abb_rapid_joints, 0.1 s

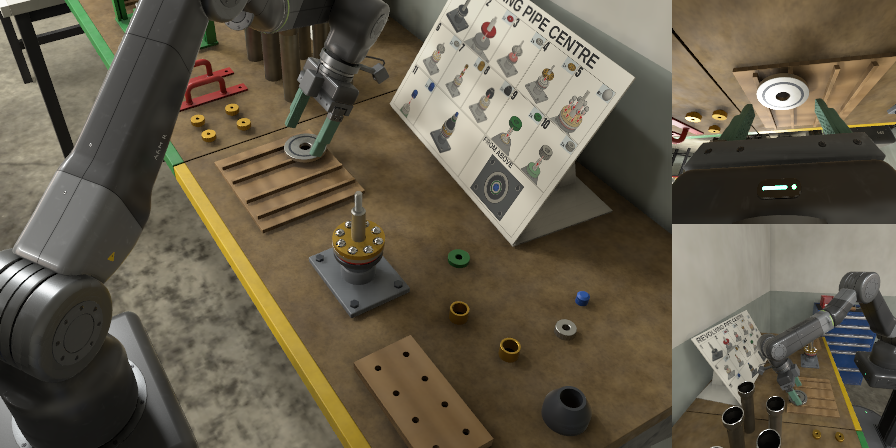R joints -34 64 47 16 95 31, 547 325 48, -50 0 -86, 0 -100 0, 86. Torso joints 480. Base. Camera 114 -599 809, 34 64 -69, 87 -48 -2
MoveAbsJ [-33.7,63.9,46.9,16.3,94.7,31.3], vmax, fine, tool0;
g_MoveTo 85.5;
Set_torso [480.0];
Set_base [0.0,0.0,0.0];

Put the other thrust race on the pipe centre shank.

MoveAbsJ [-33.7,64.5,47.6,16.4,93.2,30.7], vmax, fine, tool0;
g_MoveTo 82.5;
Set_base [-0.1,0.1,0.0];
